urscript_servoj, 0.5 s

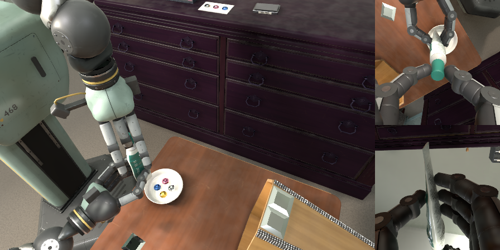R joints 66 63 -104 125 15 17 -30, 448 -8 163, 24 97 1, -97 24 -1, 11, tips 0 -21 145, 23 5 145, 0 7 146, -23 9 147. L joints 140 9 -111 100 -69 46 140, 456 -5 300, 0 0 -100, -76 65 -1, 14, tips 0 17 144, 23 -83 143, 0 -14 146, -23 -87 141. Torso joints 497. Camera 757 -224 698, -37 56 -75, 88 47 -8
servoj([1.1501, 1.0948, -1.8084, 2.1745, 0.2665, 0.3009, -0.5292]) # right
rq_move(233) # right
set_thumb([0.000, -0.021, 0.145]) # right
set_index([0.023, 0.005, 0.145]) # right
set_middle([0.000, 0.007, 0.146]) # right
set_ring([-0.023, 0.009, 0.147]) # right
servoj([2.4487, 0.1569, -1.9338, 1.7392, -1.2032, 0.8108, 2.4366]) # left
rq_move(228) # left
set_thumb([0.000, 0.017, 0.144]) # left
set_index([0.023, -0.083, 0.143]) # left
set_middle([0.000, -0.014, 0.146]) # left
set_ring([-0.023, -0.087, 0.141]) # left
set_torso([0.497])

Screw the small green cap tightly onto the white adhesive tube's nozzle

rq_move(255) # right
set_thumb([0.000, -0.011, 0.141]) # right
set_index([0.023, 0.000, 0.143]) # right
set_middle([0.000, 0.002, 0.144]) # right
set_ring([-0.023, 0.002, 0.144]) # right
servoj([2.4398, 0.1586, -1.9320, 1.7534, -1.1997, 0.7901, 2.4484]) # left
rq_move(255) # left
set_thumb([0.000, -0.008, 0.131]) # left
set_index([0.023, -0.082, 0.143]) # left
set_middle([0.000, 0.024, 0.123]) # left
set_ring([-0.023, -0.091, 0.139]) # left
